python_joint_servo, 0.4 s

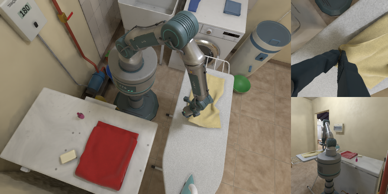R joints -65 38 111 1 31 27, 241 464 99, -1 0 -100, -61 79 0, 2. Torso joints 280. Camera 620 270 1092, -38 -10 -92, -31 95 2
arm.servo_j([-1.142, 0.665, 1.941, 0.011, 0.535, 0.474])
arm.gripper.move(0.002)
torso.move(0.280)

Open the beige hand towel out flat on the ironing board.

arm.servo_j([-1.103, 0.729, 1.993, -0.006, 0.422, 0.327])
arm.gripper.move(0.000)
